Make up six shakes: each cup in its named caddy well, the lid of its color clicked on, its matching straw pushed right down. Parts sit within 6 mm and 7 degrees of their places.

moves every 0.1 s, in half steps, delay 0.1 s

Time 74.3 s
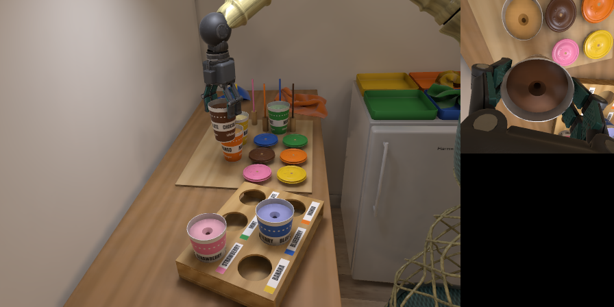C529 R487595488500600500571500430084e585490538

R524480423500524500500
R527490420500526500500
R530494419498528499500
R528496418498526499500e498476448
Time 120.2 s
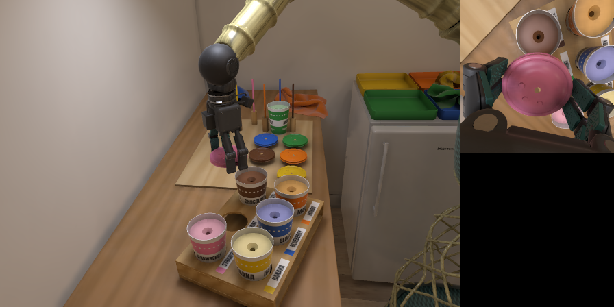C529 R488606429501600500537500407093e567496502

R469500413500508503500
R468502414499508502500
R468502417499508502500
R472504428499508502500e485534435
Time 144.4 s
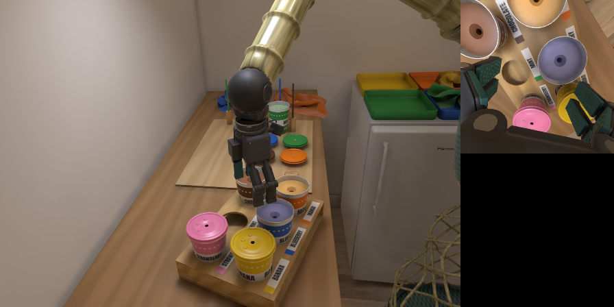C529 R504614414499600500533500406108e568494497

R511498597500494500497e522486576
R511500597500494500500e524490577
R512500595501494498500e524494574
R510498594501494498500e525494572
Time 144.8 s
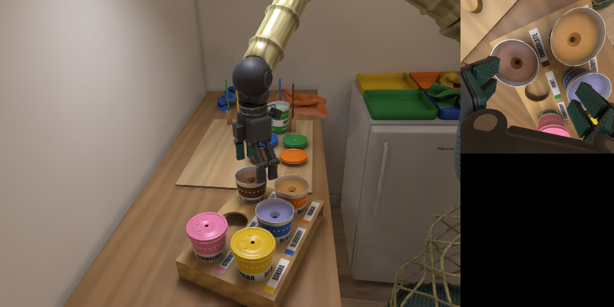C529 R506614435499600499538500407107e573491515

R510498594501494498500e529496573
R511498597500494500500e532498573
R512500598502494501500e535498573
R511498597503494500504e533500571
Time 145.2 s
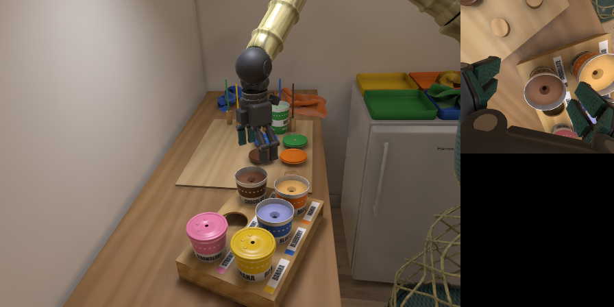C529 R509614457499600499542500409107e581491531

R510500594501494498500e533504569
R509502596501494498500e538506568
R512502595501494498500e540508566
R512500595500496500500e543508566
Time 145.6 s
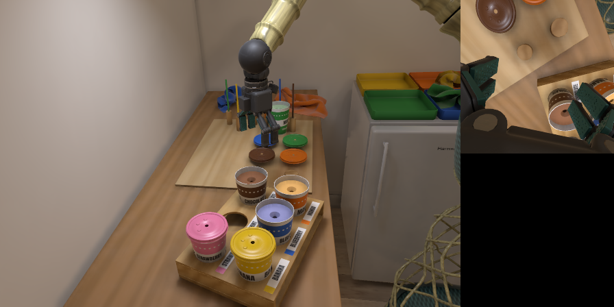C529 R511614478500600500546500411111e589492547

R512498595500496500500e544508564
R512500595501494498500e543510562
R510506594503494500500e540514559
R510518589502494501500
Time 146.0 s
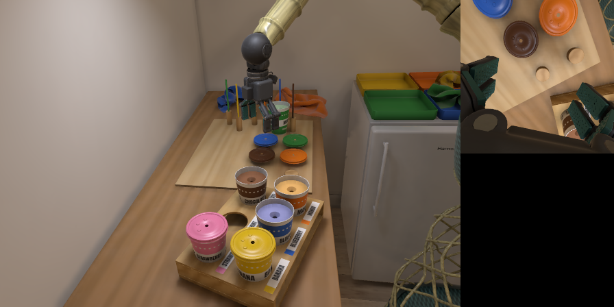C529 R514614499500600499550500414111e599495561

R508544565
R503566535501498498500
R500574513e475534503
R499566502e474532500
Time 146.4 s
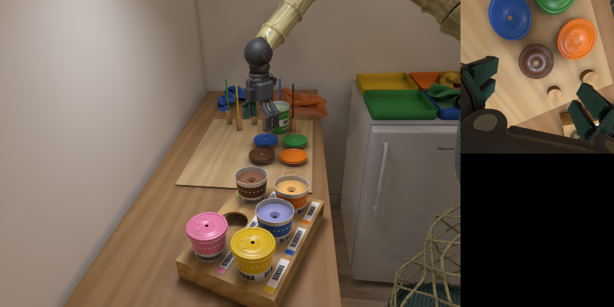C529 R515623511500600499552500415111e599499565

R501554498
R501542498
R500528497
R500518497
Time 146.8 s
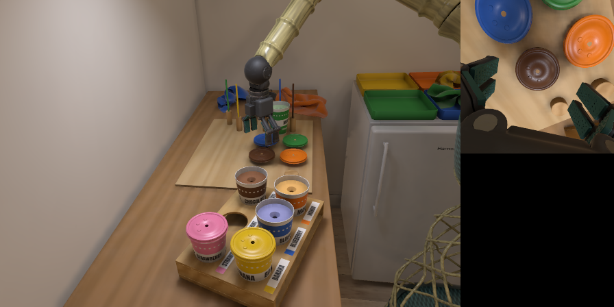C529 R515636511500600500552500415111e594506565

R500508500
hold
R500498500
hold
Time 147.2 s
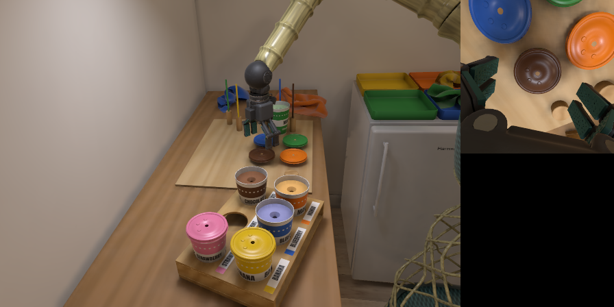C529 R515638511500600500552500415111e593506564

hold
R500502500
R500508500
R501516498
R500522497
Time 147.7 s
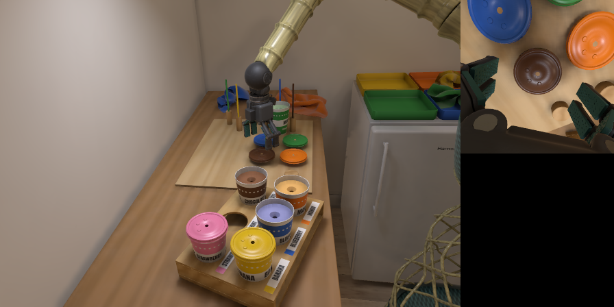C529 R515640511500600500552500415111e592507564

R498528499e489520501
R500536500
R503540500
R501536498
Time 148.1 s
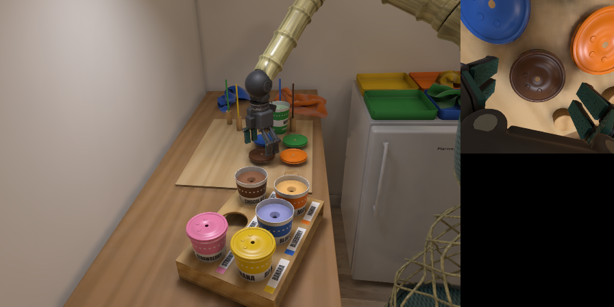C529 R515647511500600500552500415111e589511564

R500532497
R500524497
R501516498
R501510498
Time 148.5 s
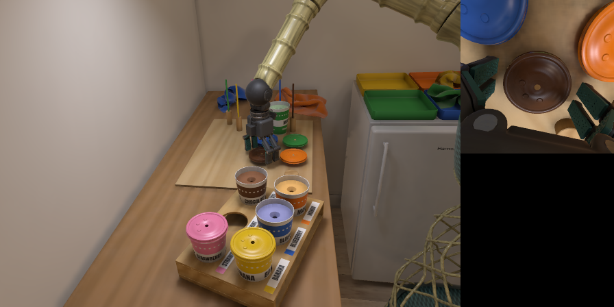C529 R515653511500600500552500415111e587514562

hold
R500500500
hold
hold
R500500500500500500475
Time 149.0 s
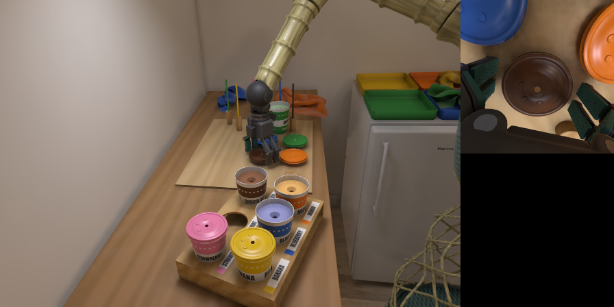C529 R515654511500600500552500415111e586514562

hold
hold
hold
R501500498
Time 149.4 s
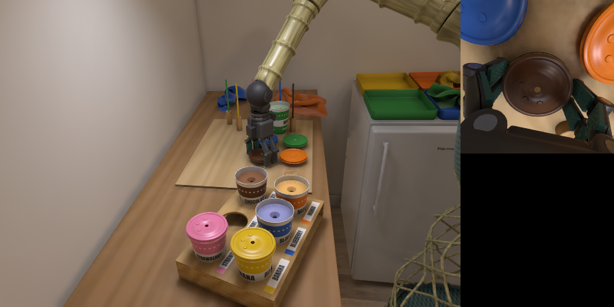C529 R515654511500600500552500415093e586514562

hold
hold
R500500500500500500490
hold
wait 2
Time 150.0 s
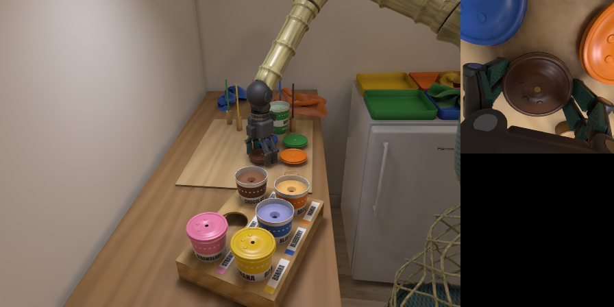C529 R515654511500600500552500415093e586514562

hold
R500492500e505502506
R500484500
R501472498
R501460498
